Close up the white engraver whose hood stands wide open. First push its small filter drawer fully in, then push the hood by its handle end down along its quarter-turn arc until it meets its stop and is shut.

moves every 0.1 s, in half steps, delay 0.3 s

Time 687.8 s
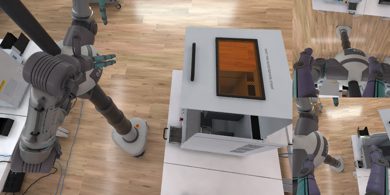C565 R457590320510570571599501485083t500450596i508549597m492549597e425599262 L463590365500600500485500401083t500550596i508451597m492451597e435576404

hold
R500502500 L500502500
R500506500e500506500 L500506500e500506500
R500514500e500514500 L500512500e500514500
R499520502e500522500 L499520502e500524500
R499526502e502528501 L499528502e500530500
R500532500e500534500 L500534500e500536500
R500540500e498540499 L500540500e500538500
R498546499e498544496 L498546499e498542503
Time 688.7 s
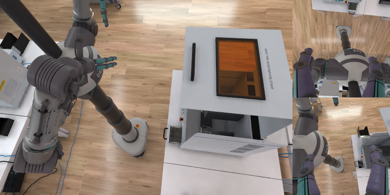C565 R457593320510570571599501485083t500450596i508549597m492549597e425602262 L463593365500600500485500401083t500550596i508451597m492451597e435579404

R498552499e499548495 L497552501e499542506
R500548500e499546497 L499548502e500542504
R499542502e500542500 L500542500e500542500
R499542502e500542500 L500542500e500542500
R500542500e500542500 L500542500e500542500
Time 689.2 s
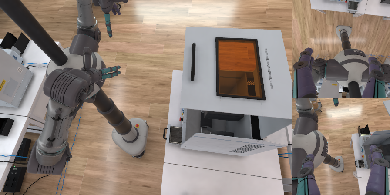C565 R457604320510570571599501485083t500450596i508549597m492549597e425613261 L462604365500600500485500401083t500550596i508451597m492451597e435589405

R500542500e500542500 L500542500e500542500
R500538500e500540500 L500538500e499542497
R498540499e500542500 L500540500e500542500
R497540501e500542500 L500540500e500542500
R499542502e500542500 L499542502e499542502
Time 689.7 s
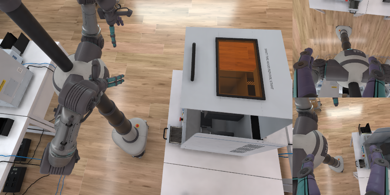C565 R457616320510569571599501485083t500450596i508549597m492549597e425624261 L463616365500600500485500401083t500550596i508451597m492451597e435601405

R500540500e500540500 L497540501e500542500
R500540500e500540500 L498540499e500542500
R500540500e500540500 L500540500e501542498
R500542500e500542500 L500542500e500542500
R500542500e500542500 L500542500e500542500
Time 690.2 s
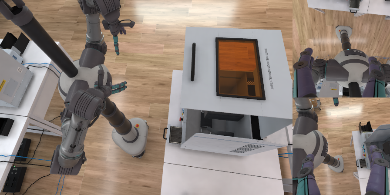C565 R457627320510570571599501485083t500450596i508549597m492549597e425635261 L462627366500600500485500401083t500550596i508451597m492451597e435612405

R500540500e500542500 L500540500e500542500
R499540502e500542500 L500540500e500542500
R499544502e500542500 L500544500e499542502
R500542500e500542500 L499542502e499542502
R498540499e500542500 L499540502e500542500
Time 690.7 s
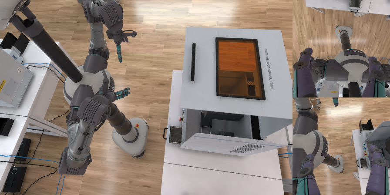C565 R457639320510569571599501485083t500450596i508549597m492549597e425649261 L463639365500600500485500401083t500550596i508451597m492451597e435625405

R500542500e500542500 L500542500e500542500
R500542500e500542500 L500542500e500542500
R500538500e502540501 L500538500e499542497
R499540502e500542500 L500540500e500542500
R499542502e500542500 L498542499e500542500
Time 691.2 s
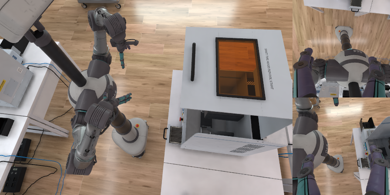C565 R457649320510570571599501485083t500450596i508549597m492549597e425658261 L463649365500600500485500401083t500550596i508451597m492451597e435634405

R500542500e500542500 L499542502e500542500
R498540499e500542500 L499540502e500542500
R498540499e500542500 L500540500e500542500
R500542500e500542500 L500542500e500542500
R500542500e500542500 L500542500e500542500
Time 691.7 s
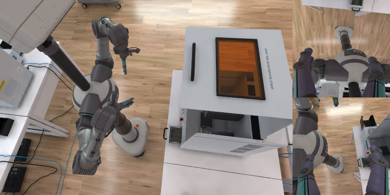C565 R457660320510570571599501485083t500450596i508549597m492549597e425669261 L463661365500600500485500401083t500550596i508451597m492451597e435645405

R500542500e500542500 L500542500e500542500
R500542500e500542500 L500542500e500542500
R500540500e500542500 L498540499e500542500
R499540502e500540500 L498540499e500542500
R499536502e501538503 L500536500e501542498
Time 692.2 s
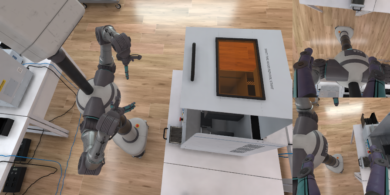C565 R457671320510570571599501485083t500450596i508549597m492549597e425680261 L463672365500600500485500401083t500550596i508451597m492451597e435656405

R500530500e501536505 L499532502e501542494
R500524500e501530505 L499524502e501534494
R500518500e501520503 L500516500e499522497
R500510500e500510500 L500510500e500510500
hold
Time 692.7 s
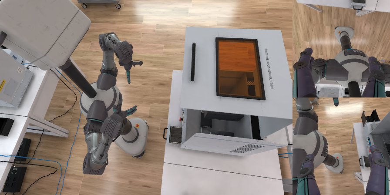C565 R457682320510569571599501485083t500450596i508549597m492549597e425692262 L462683365500600500485500401083t500550596i508451597m492451597e435669404

hold
hold
R500508500502500501500t500503500i500497500m500497500 Lt500497500i500503500m500503500
R504520500506498501500t500506500i500494500m500494500 Lt500494500i500506500m500506500
R511546502514496504500t500509500i500491500m500491500 Lt500491500i500509500m500509500
R518572501520494505500t500510500i500490500m500490500 Lt500490500i500510500m500510500
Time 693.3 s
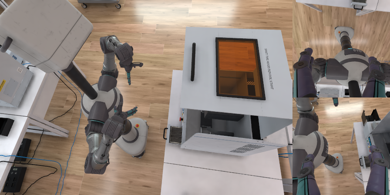C565 R457684320510570571599501485083t500450596i508549597m492549597e425693262 L462684365500600500485500401083t500550596i508451597m492451597e435671404

R525594501521492503500t500510500i500490500m500490500 Lt500490500i500511500m500511500
R527606502522488499500t500508500i500489500m500489500 Lt500492500i500511500m500511500
R527612502519486495500t500506500i500489500m500489500 Lt500494500i500511500m500511500
R526612503517486491500t500505500i500489500m500489500 Lt500495500i500511500m500511500
R526612503511486488500t500506500i500489500m500489500e505556487 Lt500494500i500511500m500511500
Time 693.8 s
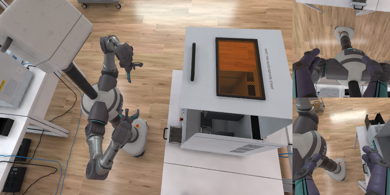C565 R461698321505560580599505490063t500462596i508537597m492537597e425704255 L462684365500600500485500401063t500538596i508463597m492463597e435671404

R524612502508488486500t500507500i500489500m500489500 Lt500493500i500512500m500512500
R523612504505490484500t500508500i500488500m500488500 Lt500492500i500512500m500512500
R521612503505494484500t500508499i500489499m500489499 Lt500492500i500511500m500511500
R520612505502500485500t500509499i500494499m500494499 Lt500491500i500506500m500506500
R520612505500504488500t500510500i500496500m500496500 Lt500490500i500504500m500504500
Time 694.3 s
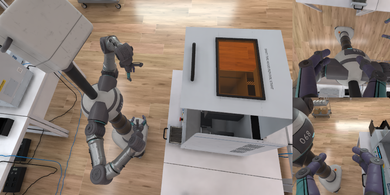C565 R468728321498548588600498503038t500471597i508521597m492521597e425719251 L462684365500600500485500401038t500529596i508479597m492479597e435671404

R519612504499510490500t500511500 Lt500489500
R516614505498516492500t500509497i500491497m500491497e507544504 Lt500489496i500509496m500509496
R513614505497524494500t500501500i500499500m500499500e504548505 Lt500498499i500501499m500501499
R513612505497532498500t500501500 Lt500499500i500501500m500501500
R510610506497538501500t500509497i500494498m500494498 Li500497502m500497502
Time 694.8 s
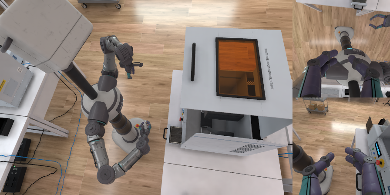C565 R473758323505546589599486502015t500485596i508511597m492511597e428729251 L462684365500600500485500401014t500515597i508489597m492489597e435671404

R510610506498546503500t500522487i500484491m500484491 Li500498501m500498501
R508606507499552506500t500499501i500502500m500502500
R506598506499556509500i500507503m500507503
R505590507500556512500
R505584507500558512500
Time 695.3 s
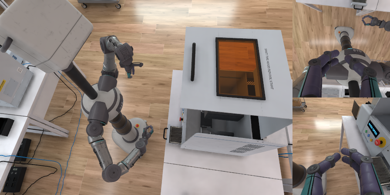C565 R477788324532548582595484473000t500497592i508502594m492502594e430741253 L462684365500600500485500401008t500511596i508491597m492491597e435671404

R506578506501558510500 L503494502499500497500
R506572506502558508500 L506488506498500492500
R510566506504558509500 L518476513495502481500
R515562506504558509500 L529460521493504468500e498500511
R528558504502556508500 L540448527492504458500e501500514
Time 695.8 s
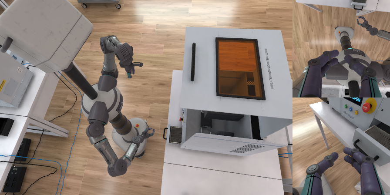C565 R479812326563552557570493429008t500490596i508509597m492509597e433756261 L463684366501600500485500401009t500511596i508491597m492491597e435671404

R541552501501550505500 L550444529490504453500e501502514
R550536497502536504500 L560448528490504450500e499502513
R557522494501522503500 L569454524488504449500e500504516
R557510494499512502500 L574458520489504447500e502506520
R555502493500506500500 L578462517491504448500e509508524
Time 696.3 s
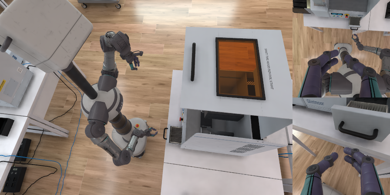C565 R485828326580557522527499404009t500489596i508509597m492509597e435770276 L472673371530595493482498402009t500511596i508491597m492491597e434671406

R556498491500504500500 L580468514490506450500e521512531
R563498490500504500500i500502501 L581472512490506450500e533520535
R568496491499504502500i500503501 L581476507490504450500e537526535
R567498492499504502500i500504501 L579480504487504451500e532524532
R560498493500504500500i500505502 L569484500489504455500e523520527
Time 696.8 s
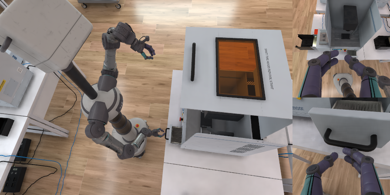C565 R500832324581558512515500401007t500489596i508507596m492509597e441771284 L492662376569570482477498403009t500511596i508491597m492491597e437672412

R551498492 L556488500492504461500
R535498495500502500500i500506502 L536492498494504474500
R520498498i500506502 L520496498496502486500
R508498498i500506502 L506498497499500495500
Ri500507502 L501500498
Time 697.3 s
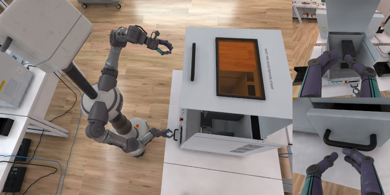C565 R516831322581558509511500401008t500489596i508507596m492509597e447770294 L512657377590534474473500404009t500511596i508491597m492491597e444678419

hold
hold
Ri500507502
R504500498
R505500499i500508503
R507500500
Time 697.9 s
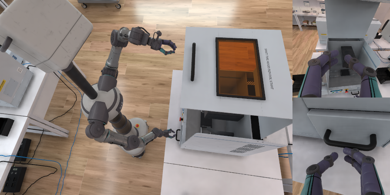C565 R518831322581558509511500401008t500489596i508508596m492509597e448769296 L514656377592528473472500404009t500511596i508491597m492491597e445679420

R506500497
R506500497
R505500499
R507498500
R510498499
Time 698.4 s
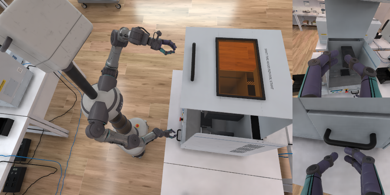C565 R519831322581558509511500401009t500489596i508510597m492509597e449769297 L514656377592528473472500404009t500511596i508491597m492491597e445679420

R502500501500500500500i500507502
hold
hold
R501498498
hold
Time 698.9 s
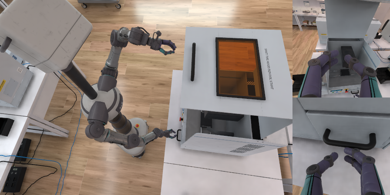C565 R520831322581558509510500401009t500489596i508510597m492509597e449769298 L514656377592528473472500404009t500511596i508491597m492491597e445679420

hold
R490498501
R477498503i500505502
R465500505i500501500
R462500506i500496499
R475498504i500495498
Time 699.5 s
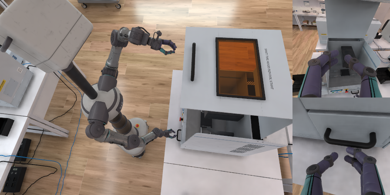C565 R518831322581558508510500401011t500489596i508514598m492509597e449769297 L514656377592528473472500404009t500511596i508491597m492491597e445679420

hold
R498500499
hold
Ri500499500
R500492500e500492500 L500492500e500492500
R500478500e500478500 L500478500e500478500
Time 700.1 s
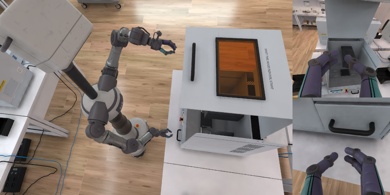C565 R512831323581558509510500401009t500489596i508511597m492509597e446769291 L514656377592528473472500404009t500511596i508491597m492491597e445679420

R500462500e500464500 L498462499e500464500
R500450500e500454496 L498450499e500456496
R500446500e502450492 L500446500e501454491
R499452502e501454494 L500452500e500456496
R500458500e501458498 L500458500e500458500
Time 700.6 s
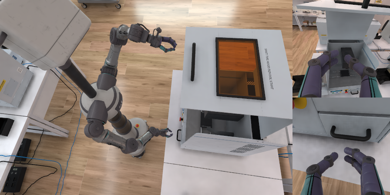C565 R513825323581559509510500401009t500489596i508510597m492509597e446765291 L514650377592528473472500404009t500511596i508491597m492491597e445675420

R500460500e500460500 L499460502e499460502
R500458500e499460497 L499458502e500460500
R497460501e498460499 L500460500e502460501
R498460499e499460502 L498460499e502458501
R500458500e499458502 L498458499e499458502
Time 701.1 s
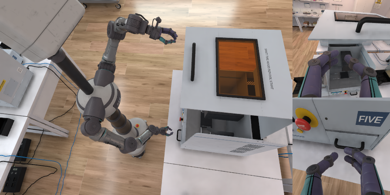C565 R513813323581559509510500401009t500489596i508510597m492509597e447753290 L514638377592528473472500404009t500511596i508491597m492491597e445663419

R500464500e499462506 L500464500e500460504
R500478500e498472511 L500476500e499468509
Re498488508
R499498502
hold
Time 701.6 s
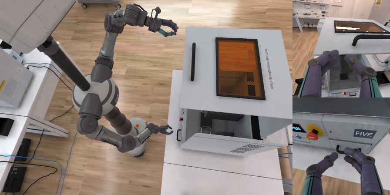C565 R512803322581559508510500401009t500489596i508510597m492509597e447743290 L514628377592528473472500404009t500511596i508491597m492491597e445652419

hold
hold
R494498499t500497500i500503500m500503500 L505498499
R483496497500498500500t500494500i500506500m500507500 L515498497
R462492494500496500500t500491500i500509500m500510500 L534494494
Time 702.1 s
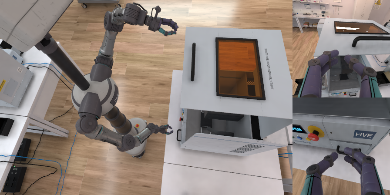C565 R512803323581558509510500401009t500489596i508510597m492509597e446741291 L514628377592528473472500404009t500511596i508491597m492491597e445650420

R442484488500494500500t500489500i500511500m500511500 L553494492
R429476475500490500500t500489500i500512500m500512500 L567502488
R426468464500488500500t500488500i500512500m500512500 L567516488
R433464459501486498500t500488500i500512500m500512500 L548530493500502500500
R446466462499486497500t500488500i500512500m500512500 L522542499501506503500
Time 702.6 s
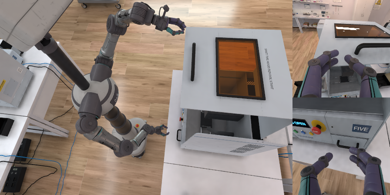C565 R503800321580559511514500401029t500479596i508520597m492520597e444740284 L523627375592528473472500404009t500511596i508491597m492491597e449650415

R466476476t500488500i500512500m500512500 L493550505502514508500
R482488487500496500500t500488500i500512500m500512500 L470554508505520512500
R494496494t500489500i500512500m500512500 L458566508509526517500e493526568
R499498497500498500500t500491499i500510499m500510499 L457574507510530519500
L456580509510532519500m500499501
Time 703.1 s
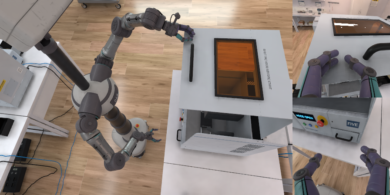C565 R489793312580558519523500403065t500461596i508537597m492537597e435733266 L530637374589531467465500406009t500511596i508491597m492491596e455654414

Rt500497500 L454586508511534520500m500498501
Ri500501500 L457592507512534519500
L459596507513534517500
L462600506513532514500m500497502
L465604505512532511500e499554541
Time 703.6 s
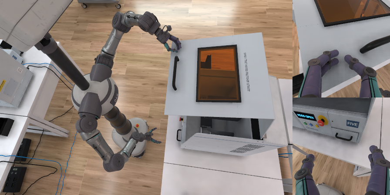C565 R489793311579558520525500403083t500450596i508549596m492549597e434733265 L517657376571548448441500420008t500511596i508491597m492491596e452662431

L469606505508530509500e500556537
L475606504508528507500m500497501e498554531
L479608504507526504500m500497501
L485610503505526503500
L492610502502524501500
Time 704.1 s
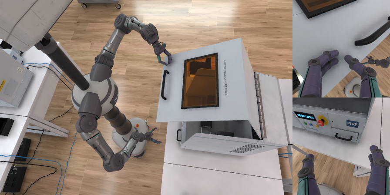C565 R489793311579558520525500403083t500450596i508549597m492549597e434733265 L507684378548560437420500440009t500511596i508491597m492491597e451675442

L496610502499524502500
L502610501499522502500m500496501
L507610500500522500500
L513610498501520498500
L517610498501516498500
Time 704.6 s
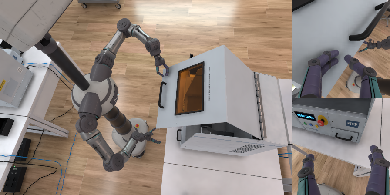C565 R489793311579558520524500403083t500450596i508549597m492549597e434733265 L504713378531563429409500459009t500511596i508491597m492491597e451687448

L523608497500512500500m500497501e533546480
Re502500501 L528606495e534552473
L534604494500498500500e531552470
L538602494500490500500e529554466
L541598493498480499500e526558462
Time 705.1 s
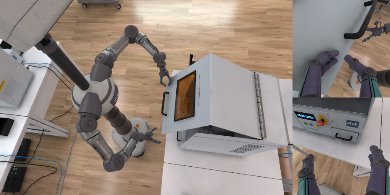C565 R489793311579558520524500403083t500450596i508549597m492549597e434733265 L508742378521563425404500473009t500511596i508491597m492489597e457697444

L543592493498470499500e520562461
L542584494498466499500m500499500e512556463
L541576493497464498500
L541566493498462496500m500501500
L539558492499460497500
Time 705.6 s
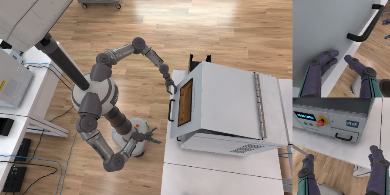C565 R489793311579558520524500403083t500450596i508549597m492549597e434733265 L519769376533562429409500458009t500511596i508491597m492489597e465713435

L539552492498460499500i500497500
L536548493498462499500i500496501
L534540494498466499500
L529532494499472497500i500495502
L521522496499480497500i500494502
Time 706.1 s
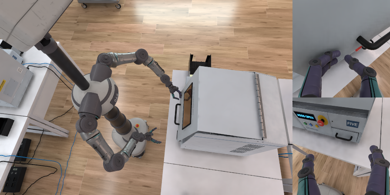C565 R489793311579558520524500403083t500450596i508549597m492549597e434733265 L530785375557560444430500429008t500511596i508493595m492490597e467725424

L510512499500488500500i500493502
L504504500500496500500
Li500493502
hold
Li500493503
